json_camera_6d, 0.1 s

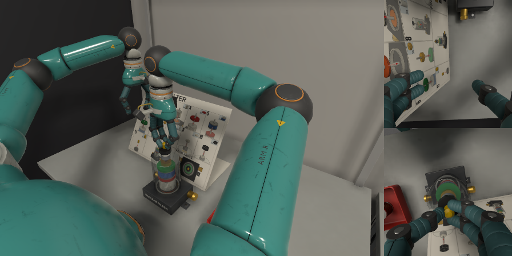R -79 44 621, -1 86 51, -70 -37 61, 1, tips 0 -12 145, 12 8 146, -12 5 146. L -200 -80 790, -1 87 49, -67 36 -65, 69, tips 0 44 146, 12 -42 146, -12 -42 146. Base. Camera 563, 0 -87 -50
{"right": {"position": [-0.079, 0.044, 0.621], "rotation": [-0.712, 0.352, -0.608, -0.703, -0.365, 0.611], "gripper": 0.001, "thumb": [0.000, -0.012, 0.145], "index": [0.012, 0.008, 0.146], "middle": [-0.012, 0.005, 0.146]}, "left": {"position": [-0.200, -0.080, 0.790], "rotation": [0.739, 0.338, -0.583, -0.674, 0.359, -0.645], "gripper": 0.069, "thumb": [0.000, 0.044, 0.146], "index": [0.012, -0.042, 0.146], "middle": [-0.012, -0.042, 0.146]}, "base": [0.000, 0.000, 0.000]}

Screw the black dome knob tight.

{"right": {"position": [-0.079, 0.047, 0.622], "rotation": [-0.711, 0.350, -0.610, -0.703, -0.359, 0.614], "gripper": 0.000, "thumb": [0.000, 0.001, 0.139], "index": [0.012, -0.002, 0.142], "middle": [-0.012, -0.004, 0.142]}, "left": {"position": [-0.200, -0.080, 0.790], "rotation": [0.737, 0.338, -0.585, -0.675, 0.358, -0.645], "gripper": 0.070, "thumb": [0.000, 0.045, 0.146], "index": [0.012, -0.043, 0.146], "middle": [-0.012, -0.043, 0.146]}, "base": [0.000, 0.000, 0.000]}
